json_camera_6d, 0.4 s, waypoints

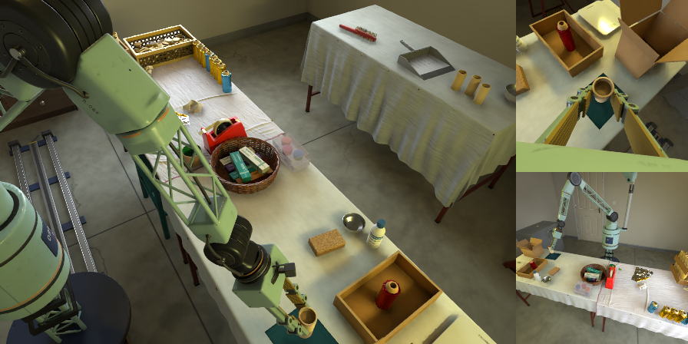R 109 373 915, 50 69 53, -26 70 -67, 46. Base. Camera 1055, 1 -69 -72
{"arm": {"position": [0.109, 0.373, 0.915], "rotation": [0.825, -0.200, -0.528, -0.257, 0.699, -0.667], "gripper": 0.046}, "base": [0.000, 0.000, 0.000]}

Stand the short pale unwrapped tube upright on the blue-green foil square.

{"arm": {"position": [0.109, 0.379, 0.922], "rotation": [0.822, -0.204, -0.531, -0.259, 0.697, -0.669], "gripper": 0.041}, "base": [0.000, 0.000, 0.000]}
